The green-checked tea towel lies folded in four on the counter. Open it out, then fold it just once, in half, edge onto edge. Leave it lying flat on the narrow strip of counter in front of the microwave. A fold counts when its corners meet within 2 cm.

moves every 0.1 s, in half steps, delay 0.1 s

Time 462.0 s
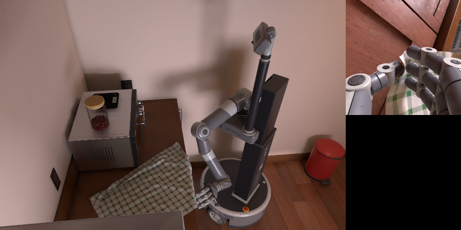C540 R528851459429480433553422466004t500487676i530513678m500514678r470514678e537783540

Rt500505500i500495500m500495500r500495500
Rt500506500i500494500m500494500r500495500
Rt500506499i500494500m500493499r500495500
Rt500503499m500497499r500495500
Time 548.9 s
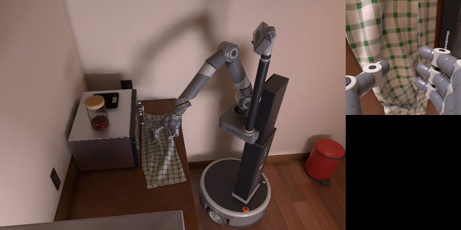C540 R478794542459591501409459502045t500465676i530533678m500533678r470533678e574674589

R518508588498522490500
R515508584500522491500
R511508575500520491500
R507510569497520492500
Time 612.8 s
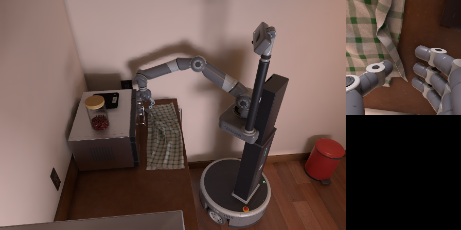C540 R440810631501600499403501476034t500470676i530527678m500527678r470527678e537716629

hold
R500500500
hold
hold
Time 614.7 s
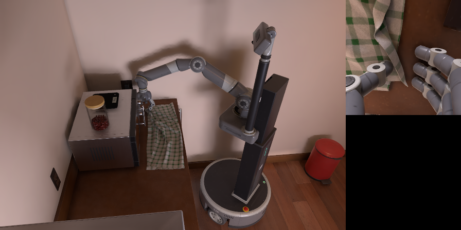C540 R441813631501600499403501476031t500472676i530526678m500527678r470527678e537716629

R504500500t500506498i500497499m500497499r500497499
R504500500t500505500i500495500m500495500r500495500e504500509
Ri500496500m500496500r500496500
R504500502i500496501m500496501r500496501
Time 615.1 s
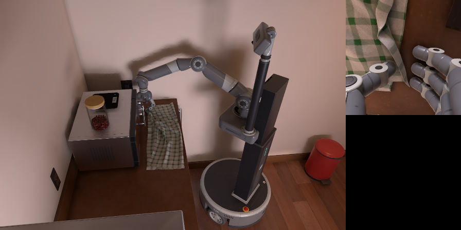C540 R442813631501600499403501476022t500477675i530522678m500523678r470523678e537716630

Rt500503500i500496500m500496500r500496500
R502500501t500504500i500495500m500495500r500495500
R504500502i500495500m500495500r500495500
R504500500t500504500i500495500m500495500r500495500
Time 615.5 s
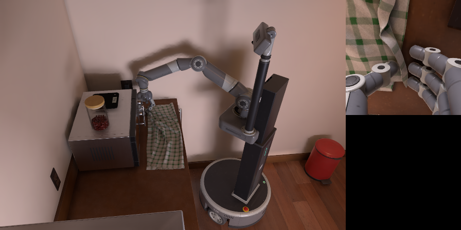C540 R442813631501600499403501476016t500479675i530518678m500519678r470519678e538716631

R504500500t500504500i500496500m500495500r500495500
R505500503t500504500i500495500m500495500r500495500
R505500503t500504500i500495500m500495500r500495500
R504500502t500504500i500495500m500495500r500495500
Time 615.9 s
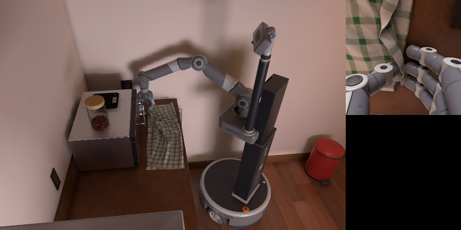C540 R443813632501600499403501476005t500484675i530513678m500513678r470512678e539715631

R502500501t500504501i500495500m500495500r500495500
Rt500504500i500495500m500494500r500495500
Rt500505500i500495500m500493499r500495500
Rt500506500i500495500m500492499r500495500
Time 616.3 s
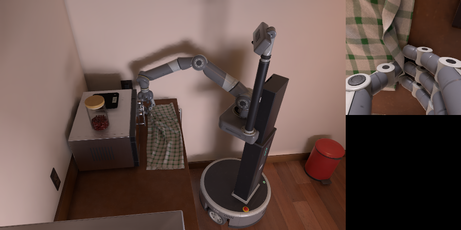C540 R443813632501600499403501476001t500486677i530507678m500510680r470507678e539714631

Rt500506497i500498499m500494497r500498499
Rt500512495i500496498m500491496r500496498
Rt500516493i500494497m500488495r500494497
hold
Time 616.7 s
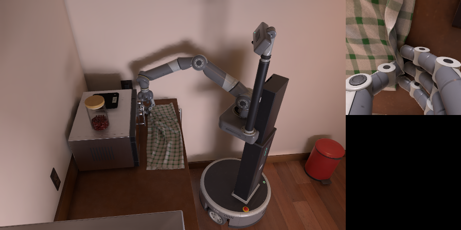C540 R443813632501600499403501476000t500487677i530503677m500511680r470502677e539714631

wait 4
R500502500
hold
hold
hold
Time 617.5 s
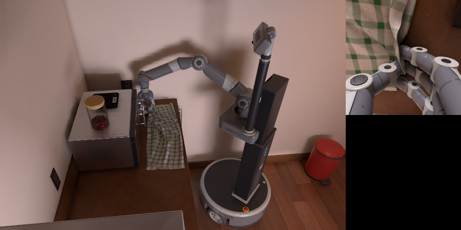C540 R444813632501600499403501476000t500489676i530499676m500512681r470498675e539714631

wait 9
R500498500
R502492501499500502500
R504484500500500504500
R506478501499502506500
R508472502498502508500
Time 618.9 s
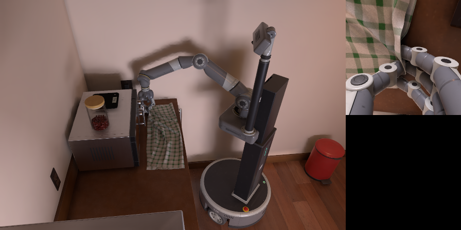C540 R444811632499600499403499476000t500490676i530499676m500512681r470498675e541712632

R507472504498502508500
R507472504498502508500
R505474503499502506500
R507476504500502504500
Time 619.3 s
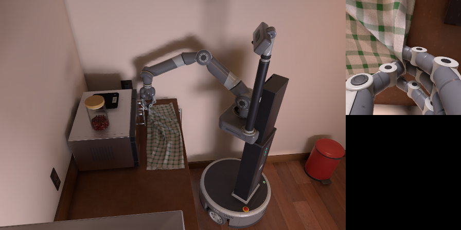C540 R445805632493600498403492478000t500490676i530498675m500512681r470498675e546706633

R509474505499502506500
R509474505501504507500
R509472505503504506500
R509474505503502506500
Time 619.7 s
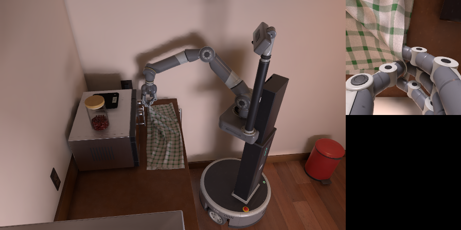C540 R447799634488599499403488480000t500490676i530498675m500512681r470498675e551701634

R510472507503504506500
R511472510503504506500
R510474507503504506500
R506476505505502507500
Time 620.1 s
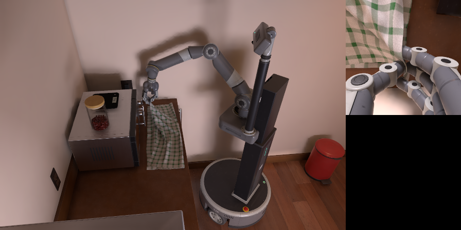C540 R449793635483598502403483482000t500490676i530498675m500512681r470498675e556695632

R505478507504502505500
R505480507504504505500
R506484505
R505488503501502503500
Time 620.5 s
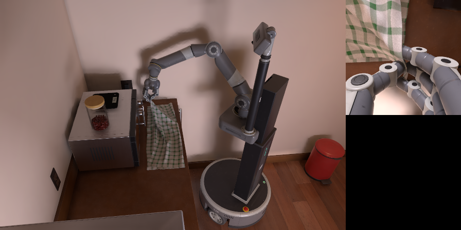C540 R450789637479598506403480483000t500490676i530498675m500512681r470498675e560691630

R503494504502500501500
R501496503502500501500
hold
hold
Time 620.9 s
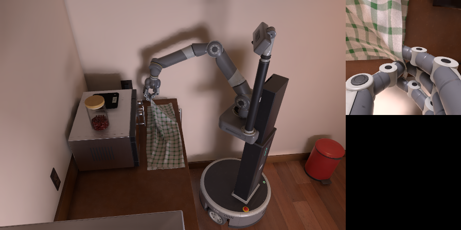C540 R450787637478597507404479484000t500490676i530498675m500512681r470498675e562689630

hold
R497504501
R494508503499500497500
R491518504498502495500
R488526505497502494500
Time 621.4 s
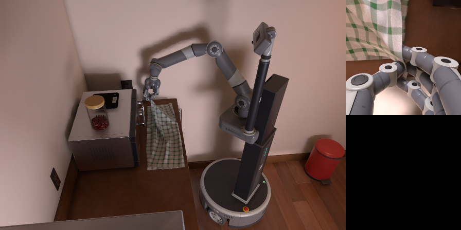C540 R450787637478597507403479484000t500490676i530498675m500512681r470498675e561690630

R487532504497502494500
R486534506497502494500
R487534504495502493500
R491530504497500494500
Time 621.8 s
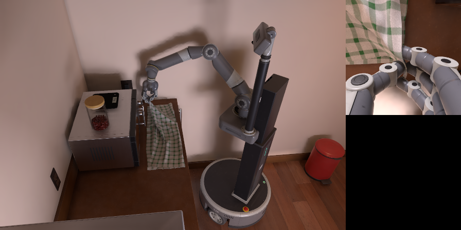C540 R447794638484599504402484486000t500490676i530498675m500512681r470498675e555696632

R496528503497500492500
R499526502497502492500
R499526502499502493500
R501524503499502493500
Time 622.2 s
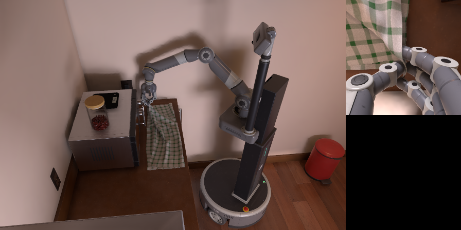C540 R446800639489599502401489487000t500490676i530498675m500512681r470498675e549702633

R500522500498502495500
R500522500498502495500
R502520501498500495500
R503516499498500495500
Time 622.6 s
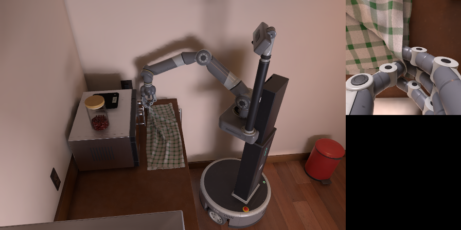C540 R446806639495600501401495489000t500490676i530498675m500512681r470498675e546707633

R505514498498500495500
R508514497500500496500
R508514497499500497500e498508508
R508510497499500497500
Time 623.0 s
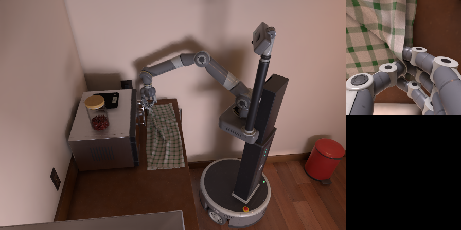C540 R447810639499600500401499489000t500490676i530498675m500512681r470498675e544709633

R507508499499500497500
R505504498
hold
hold
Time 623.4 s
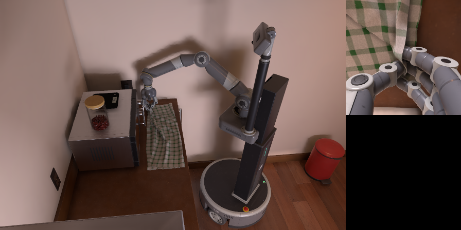C540 R449812638500600499401500489000t500490676i530498675m500512681r470498675e544710634

hold
hold
R498500499t500510496i500501501m500487495r500502501
R496500500t500500498i500511502m500496496r500511502
R494500499t500499499m500496497
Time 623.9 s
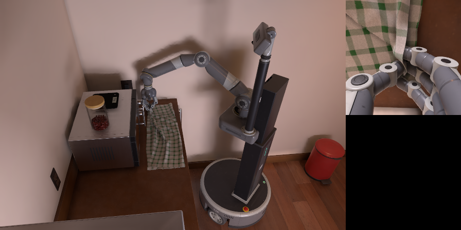C540 R448812638500600499401500489000t500490676i530499676m500512681r470499676e544710634

R492498498499500502500t500489500i500517502m500506497r500518502
R491498500t500494501i500507502m500500498r500507502
R490498502501500503500t500487501i500512501m500509499r500512501
R491500500501500503500t500496500i500504500m500503500r500504500
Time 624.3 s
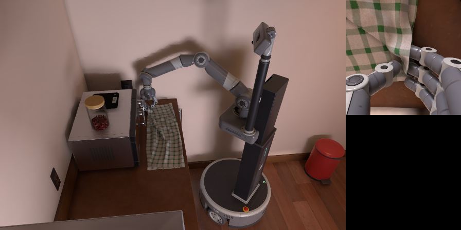C540 R447811638499600499401499489008t500484676i530513678m500515678r470514678e543711634

R491500500t500489500i500512500m500511500r500511500
R491498500499500502500t500498500i500503500m500503500r500503500
R494494499t500490500i500510500m500510500r500510500
R494486499499500502500t500497500i500503500m500503500r500503500
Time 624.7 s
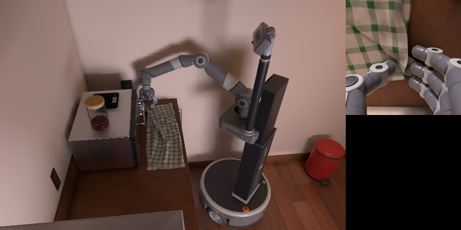C540 R445811638498600499401498489023t500476676i530522678m500522678r470522678e542712634

R494478499501500503500t500491500i500509500m500508500r500509500
R494474499501500503500t500497500i500503500m500502500r500503500
R496478500499500502500t500493500i500507500m500507500r500507500
R499482502
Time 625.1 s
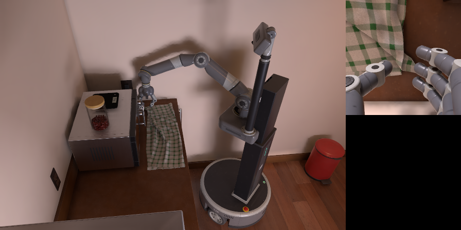C540 R443807638496600499401496489036t500469676i530529678m500528678r470529678e543711633

Rm500504500
R499496502
hold
hold
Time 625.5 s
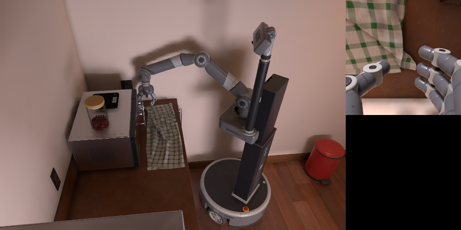C540 R443805639496600498401496489045t500465676i530533678m500533678r470533678e543710633

R508500497500496500500t500497500i500503500m500504500r500503500
R519500494500490500500
R532498490501484498500t500492500i500508500m500508500r500508500
R540496487501478498500t500497500i500503500m500502500r500503500
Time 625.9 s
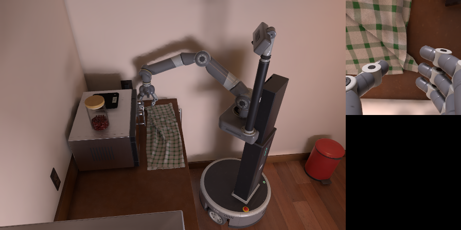C540 R445805638496600498401496485049t500463676i530535678m500535678r470535678e544708634

R545496483501472498500t500490500i500509500m500509500r500510500
R549498480501468498500t500497500i500503500m500503500r500503500
R548498482499470497500t500489500i500510500m500510500r500510500
R540498483499472497500t500497500i500503500m500503500r500502500
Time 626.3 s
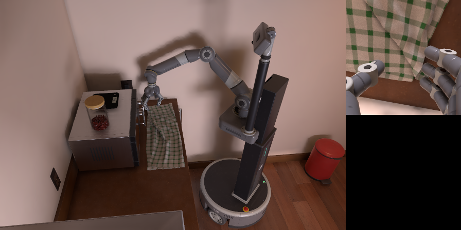C540 R456804633497600499407497462063t500456676i530542678m500543678r470543678e551701634

R531500484501474498500t500489500i500510500m500510500r500510500
R522502489501480498500t500491500i500509500m500509500r500509500
R512506490499486497500
R506514492499488497500m500504500
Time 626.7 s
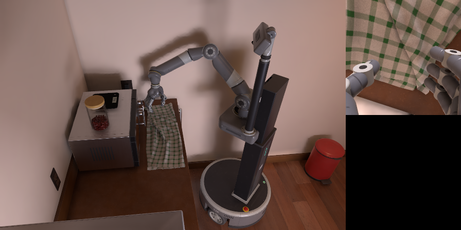C540 R463804630499600499415498447083t500446676i530552679m500552678r470552679e556697635

R503524495500490500500
R500526496500492500500e494512512
R502522496500494500500
R501516498500496500500
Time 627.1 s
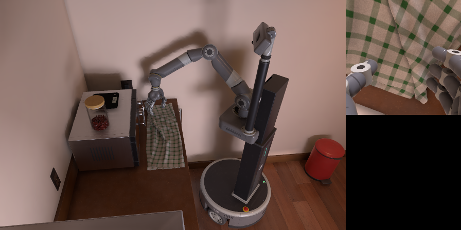C540 R463809628499600498420499440087t500444676i530555679m500554678r470555678e555698636

R501510498
hold
hold
hold
R500500500
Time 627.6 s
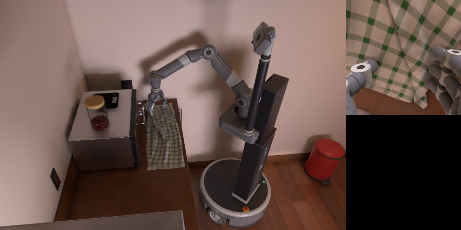C540 R463811628499600499420499439087t500444676i530555679m500554678r470555678e554699637

R500506500
R500508500
R501506498
R501504498
R501504498
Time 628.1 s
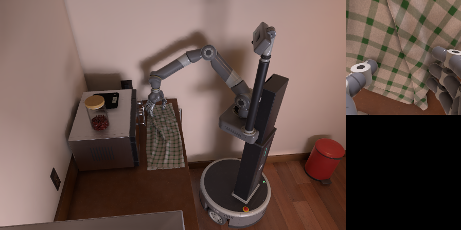C540 R463812628499600499420499439087t500444676i530555679m500554678r470555678e554700637

hold
R500502500
R500504500
R498504499
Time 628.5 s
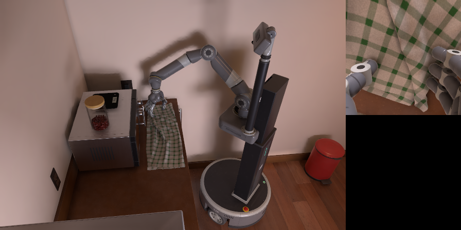C540 R463813628499600499420499440087t500444676i530555679m500554678r470555678e554700637

R500500500
hold
Rt500500499
Rr500500499
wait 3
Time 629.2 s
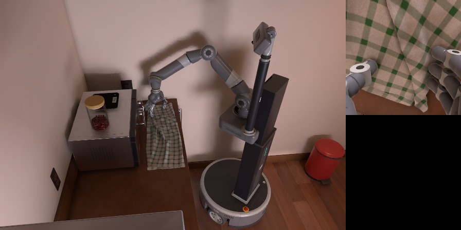C540 R463813628499600499420499440088t500443675i530555679m500555678r470555678e554700637

hold
R500502500r500500501
R500504500
R500504500
R500506500t500500501
hold
R500504500i500500499
hold
Rt500497500i500503499m500503499r500503499
R503504504i500503500
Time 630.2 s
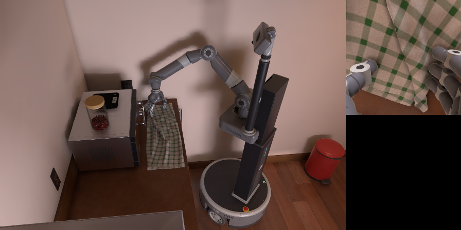C540 R463813628499600499420499440088t500443676i530554678m500555678r470554678e553700637

R504504505t500494500i500505501m500506500r500507500
R504504505t500493500r500506500
R505504503t500491500i500505500m500505500r500508500
R505504503t500492500m500504500r500507500
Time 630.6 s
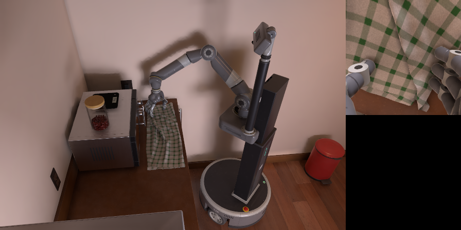C540 R464813628499600499420499439096t500440676i530559678m500559678r470560678e554700637

R506504505t500490500i500506500m500506500r500507500
R506504505t500491499i500506500m500506500r500502500
R506504505t500490499i500508500m500508500r500502500
R504504505t500492499m500507500
